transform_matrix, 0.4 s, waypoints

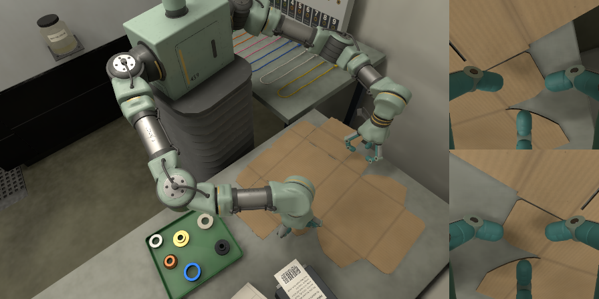R 581 -100 36, 0 14 -99, 2 99 14, 48, tips 0 -32 133, 28 16 133, -28 16 132. L 590 263 36, 0 -14 -99, 2 99 -14, 48, tips 0 32 133, 28 -16 133, -28 -16 133. Base. Camera 719 -405 869, -49 34 -80, 68 72 -12
right matrix: -1.000 0.023 0.004 0.581 0.024 0.990 0.141 -0.100 -0.001 0.142 -0.990 0.036; gripper: 0.048; thumb: 0.000 -0.032 0.133; index: 0.028 0.016 0.133; middle: -0.028 0.016 0.132
left matrix: -1.000 0.018 -0.002 0.590 0.018 0.990 -0.139 0.263 0.000 -0.139 -0.990 0.036; gripper: 0.048; thumb: 0.000 0.032 0.133; index: 0.028 -0.016 0.133; middle: -0.028 -0.016 0.133
base: 0.000 0.000 0.000

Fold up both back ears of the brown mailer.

right matrix: -1.000 0.023 0.004 0.580 0.024 0.990 0.141 -0.099 0.000 0.141 -0.990 0.010
left matrix: -1.000 0.027 -0.004 0.590 0.027 0.990 -0.140 0.262 0.000 -0.140 -0.990 0.009; thumb: 0.000 0.032 0.134; index: 0.027 -0.016 0.132; middle: -0.027 -0.016 0.132
